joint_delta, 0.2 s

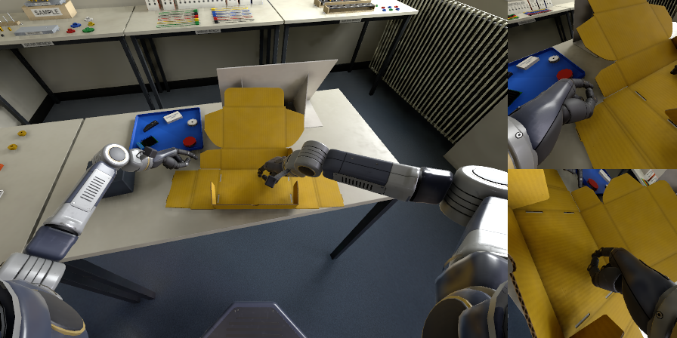R joints 36 72 -103 90 55 -48 31, 512 -67 866, -6 -4 -100, 82 57 -7, 0, tips 33 79 95, 28 110 121, 5 40 64, -10 38 59, -22 37 55. L joints 59 50 -74 68 85 -55 -10, 569 239 865, -10 -51 -85, -98 20 0, 0, tips 33 -78 94, 29 -110 122, 5 -40 64, -10 -38 58, -22 -37 54. Torso joints 608. Base. Head 0 52. Camera 108 1 1463, 62 0 -78, 0 -100 0

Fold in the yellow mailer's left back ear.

R492493494486499501497500t500499500i500501500m500500500r500500500l500500501 L509483493517508513507500t500499500i500500500m500500500r500500500l500500500 B500500500 E501499
